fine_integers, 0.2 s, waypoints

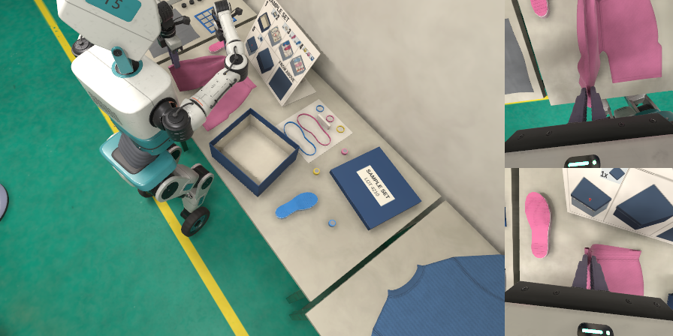R 564 9 87, 8 -3 -100, -24 -97 1, 8. L 320 104 157, -1 1 -100, -25 -97 -1, 10. Base. Camera -246 -801 1214, 34 27 -90, 65 -76 1
56438,903,8654,30972,-3793,1354,760,31964,10434,15696,-31076,3880,115,968,0,0,0

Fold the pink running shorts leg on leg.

56292,-116,9015,31016,-3820,1262,775,31513,8391,16634,-31103,3881,123,580,-8,-5,-4
